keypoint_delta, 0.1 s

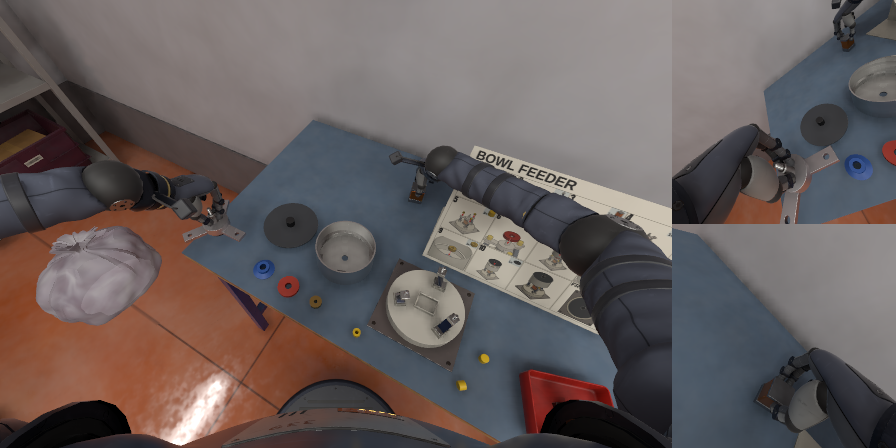R 246 628 570, 0 100 0, 27 0 96, 26, tips 15 26 124, 24 67 125, 6 67 125, -10 41 58, -21 40 53. L -270 503 372, 0 100 0, -39 0 -92, 6, tips 15 -34 124, 23 -55 125, 7 -56 125, -10 -43 56, -22 -42 51. Base. Head 0 55. Camera 680, 0 82 57, 100 0 0

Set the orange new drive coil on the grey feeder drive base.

R494476496505499513497499485t502520494i499489497m500489496r499501499l500500499 L500499499503499507498499495t503481493i497512495m499508496r500500500l501500500 B500500500
